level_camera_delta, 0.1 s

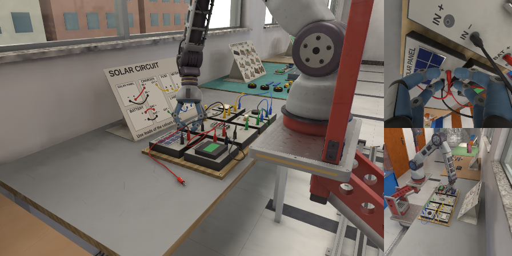R -15 371 926, -3 93 -37, 100 -1 -9, 22, tips 18 -20 130, 18 18 128, -18 18 147, -18 -18 147. Base. Camera 451, 0 37 93, 100 1 0

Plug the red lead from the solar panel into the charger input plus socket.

R495481510500504500501t500499500i500499500m500500500r500500499 B500500500
